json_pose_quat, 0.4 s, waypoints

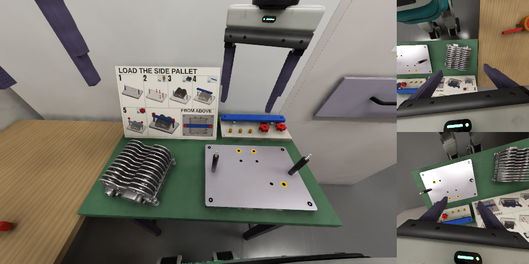R 417 -139 285, 0 0 -100, 48 88 -1, 94. L 380 224 368, 0 0 -100, 0 100 0, 128. Base. Head -4 46. Camera 150 -6 460, 70 -5 -72, -7 -100 0
{"right": {"position": [0.417, -0.139, 0.285], "rotation": [0.001, -0.245, -0.969, 0.002], "gripper": 0.094}, "left": {"position": [0.380, 0.224, 0.368], "rotation": [0.000, -0.001, 1.000, -0.001], "gripper": 0.128}, "base": [0.000, 0.000, 0.000], "head": [-0.071, 0.800]}

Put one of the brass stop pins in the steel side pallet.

{"right": {"position": [0.471, -0.156, 0.211], "rotation": [-0.001, -0.450, -0.893, 0.002], "gripper": 0.072}}
